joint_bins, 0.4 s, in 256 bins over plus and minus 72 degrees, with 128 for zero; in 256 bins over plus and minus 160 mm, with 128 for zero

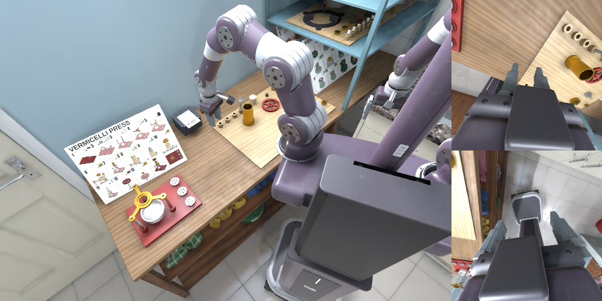R joints -24 22 20 113 0 26 24, 370 -50 244, 0 0 -100, 0 -100 0, 94. L joints 72 22 36 89 1 32 10, 180 560 218, 1 0 -100, 99 -12 1, 36. Torso joints 830. Base. Camera -422 135 948, 51 34 -79, 42 -90 -12

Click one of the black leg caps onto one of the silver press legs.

127 128 128 128 128 128 129 255 128 128 128 128 128 128 127 96 128 205 88 128
